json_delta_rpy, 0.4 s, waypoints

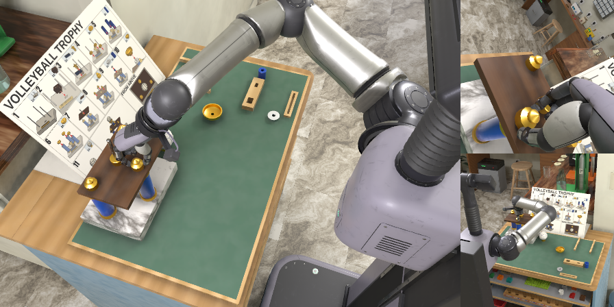R 547 18 179, 0 0 -100, 93 37 0, 12, tips 11 22 105, 13 57 106, 6 36 59, -8 35 53. Base. Camera 207 372 866, 19 -53 -83, -94 -33 -1

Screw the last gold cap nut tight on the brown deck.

{"arm": {"position": {"x": -0.7, "y": 1.3, "z": 0.7}, "grip": 0.14, "thumb": {"thumb_x": -13.6, "thumb_y": 1.2, "thumb_z": 0.0}, "index": {"index_x": 12.8, "index_y": -2.1, "index_z": 0.0}, "middle": {"middle_x": 0.0, "middle_y": 0.0, "middle_z": -0.3}, "ring": {"ring_x": 0.0, "ring_y": 0.0, "ring_z": 0.1}}}
